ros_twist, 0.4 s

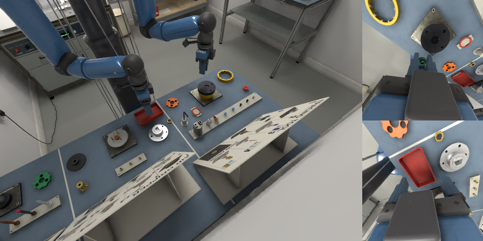R 346 0 92, 0 -1 -100, 97 -24 0, 82. L 342 330 132, 0 0 -100, 50 -87 0, 21. Base. Camera 862 -121 680, -50 28 -82, 56 83 -5

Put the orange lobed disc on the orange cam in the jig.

right_twist: {linear: {x: -0.007, y: 0.163, z: -0.026}, angular: {x: 0.01, y: 0.00, z: -0.17}}
right_gripper: {position: 0.082}
left_twist: {linear: {x: 0.000, y: 0.000, z: 0.000}, angular: {x: 0.00, y: 0.00, z: 0.00}}
left_gripper: {position: 0.000}
cmd_vel: {linear: {x: 0.000, y: 0.000}, angular: {z: 0.000}}
